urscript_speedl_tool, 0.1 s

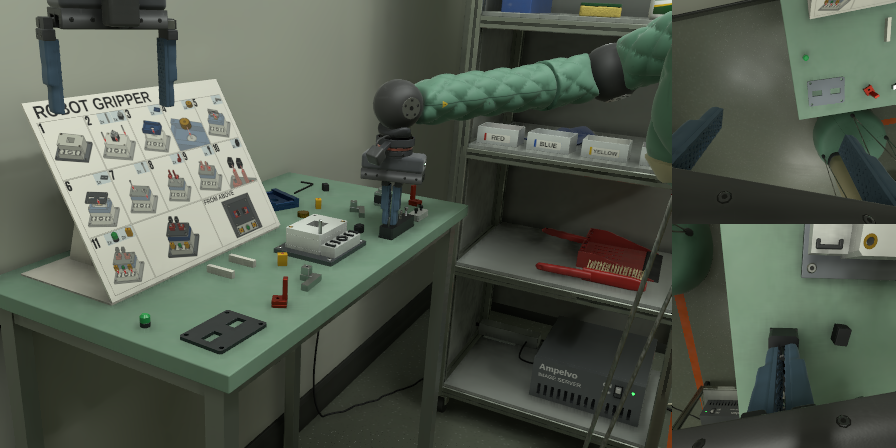R 116 386 1210, 0 100 0, -97 0 25, 5. L -236 116 748, 0 100 0, 79 0 61, 110. Base. Camera 1224, 1 32 95, 100 -4 0

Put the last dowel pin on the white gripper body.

speedl(in_tool([0.011, 0.026, -0.130, 0.00, 0.00, 0.00]), a=5) # right
rq_move(255) # right
speedl(in_tool([0.000, 0.000, 0.000, 0.00, 0.00, 0.00]), a=5) # left
rq_move(0) # left
set_base([0.000, 0.000, 0.00])
